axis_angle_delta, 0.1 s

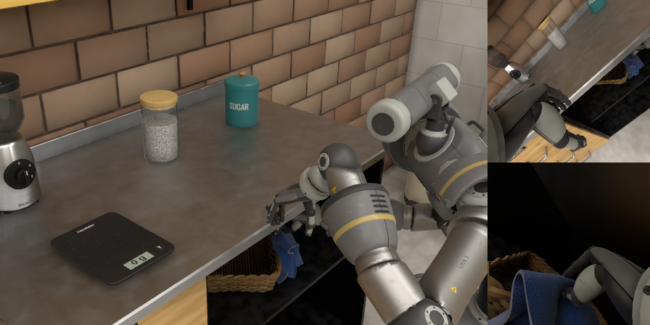R 590 -339 139, 67 -1 -74, 74 -2 67, 4, tips 4 25 103, 18 39 104, 3 44 108, -11 41 104, -23 53 91. L 620 118 463, 0 0 -100, -71 71 0, 57, tips 13 -5 104, 17 -75 106, 3 -74 106, -11 -75 102, -24 -77 91. Camera 795 1091 1093, -7 -89 -45, -100 7 1

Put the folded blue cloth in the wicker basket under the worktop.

right position: 4.2 -0.5 -1.5; rotation: 0.10 0.90 -0.42 6.0; gripper: 0.0; thumb: 1.3 3.3 -1.6; index: -0.3 -1.9 -1.1; middle: 0.2 -1.6 -0.9; ring: 0.1 -0.8 -0.4; little: 0.1 0.0 0.0
left position: 0.0 0.1 0.0; rotation: -0.80 0.60 0.03 0.1; gripper: 5.8; thumb: 0.0 0.0 0.0; index: 0.0 0.0 0.0
